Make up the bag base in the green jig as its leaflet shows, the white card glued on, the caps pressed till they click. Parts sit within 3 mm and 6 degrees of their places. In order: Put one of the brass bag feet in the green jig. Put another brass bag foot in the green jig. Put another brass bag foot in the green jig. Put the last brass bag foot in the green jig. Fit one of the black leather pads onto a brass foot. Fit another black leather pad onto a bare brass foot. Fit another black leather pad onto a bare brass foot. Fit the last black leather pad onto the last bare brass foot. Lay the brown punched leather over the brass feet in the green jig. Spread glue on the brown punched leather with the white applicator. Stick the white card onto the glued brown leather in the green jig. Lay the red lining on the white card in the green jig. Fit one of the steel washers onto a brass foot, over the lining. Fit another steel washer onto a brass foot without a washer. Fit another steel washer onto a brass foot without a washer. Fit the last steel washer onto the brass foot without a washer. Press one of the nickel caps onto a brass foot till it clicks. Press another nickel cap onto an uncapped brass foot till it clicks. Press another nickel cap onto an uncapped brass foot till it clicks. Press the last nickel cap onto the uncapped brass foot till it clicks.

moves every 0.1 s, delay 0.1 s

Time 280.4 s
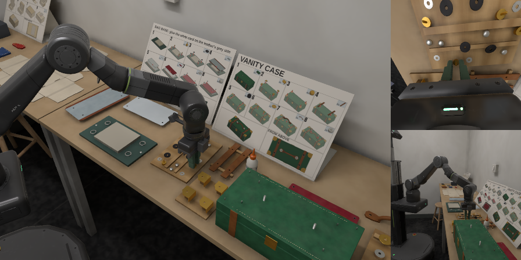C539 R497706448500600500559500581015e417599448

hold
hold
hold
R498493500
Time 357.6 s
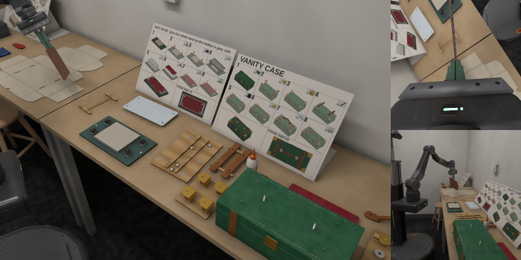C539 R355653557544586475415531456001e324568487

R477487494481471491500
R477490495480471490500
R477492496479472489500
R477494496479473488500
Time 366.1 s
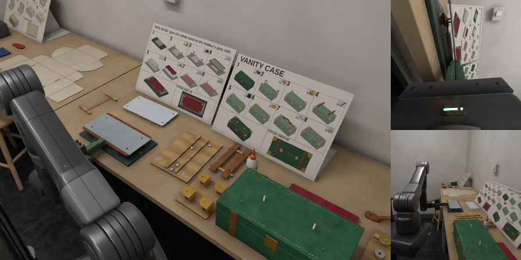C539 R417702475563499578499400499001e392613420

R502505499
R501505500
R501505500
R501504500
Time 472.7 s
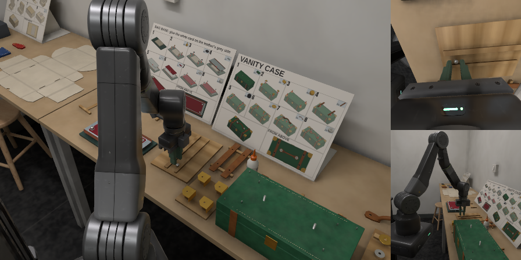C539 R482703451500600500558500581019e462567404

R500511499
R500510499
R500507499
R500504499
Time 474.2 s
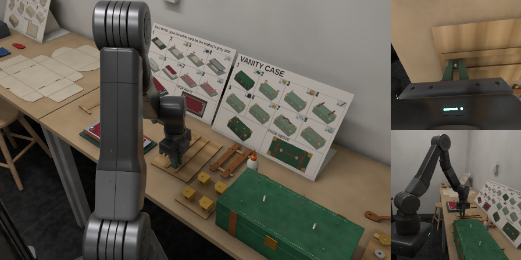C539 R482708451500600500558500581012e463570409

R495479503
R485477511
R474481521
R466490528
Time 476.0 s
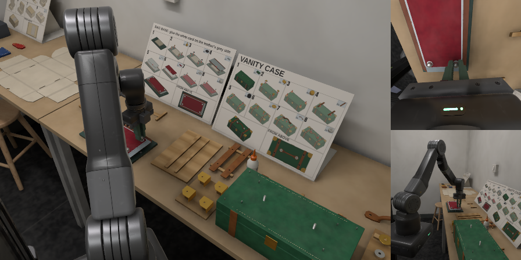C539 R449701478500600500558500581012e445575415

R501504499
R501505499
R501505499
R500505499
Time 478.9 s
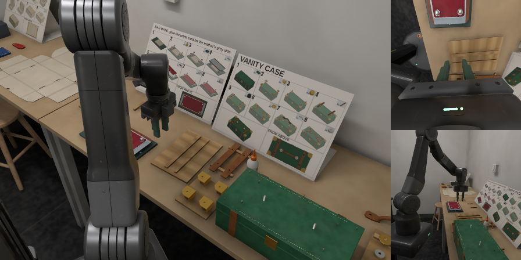C539 R472676454500600500559500581030e457558386

hold
hold
hold
hold
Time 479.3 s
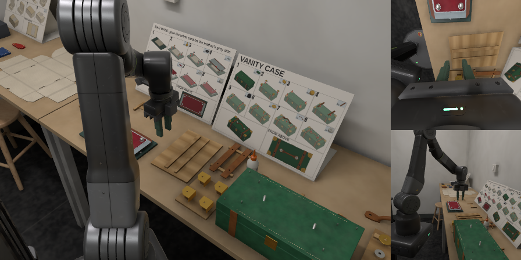C539 R474673453500600500558500581030e458557382

hold
hold
hold
hold
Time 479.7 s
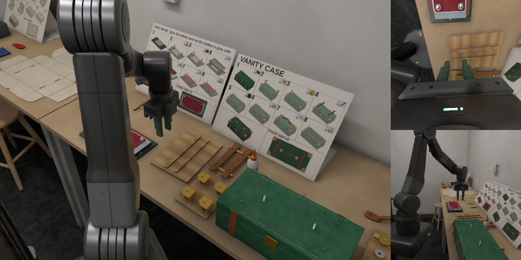C539 R474673453500600500558500581030e457557382

hold
hold
hold
hold
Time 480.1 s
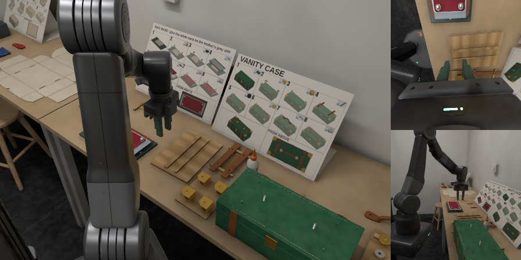C539 R474673453500600500558500581030e457557382

done
